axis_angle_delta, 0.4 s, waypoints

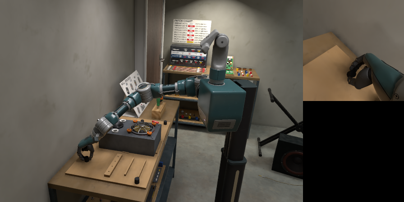R 710 -63 34, 0 0 -100, 99 -14 0, 20, tips 16 27 124, 24 63 125, 6 62 126, -10 40 66, -22 39 59. Base. Camera 469 1100 836, -9 -92 -37, -100 8 2

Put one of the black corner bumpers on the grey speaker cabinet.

position: 0.0 0.0 1.6; rotation: 0.24 0.91 0.34 0.1; gripper: 1.8; thumb: 0.0 0.3 -0.1; index: 0.0 -0.5 0.0; middle: 0.0 -0.2 -0.1; ring: 0.0 -0.1 -0.1; little: 0.0 0.0 0.0
base: 0.0 0.0 0.0
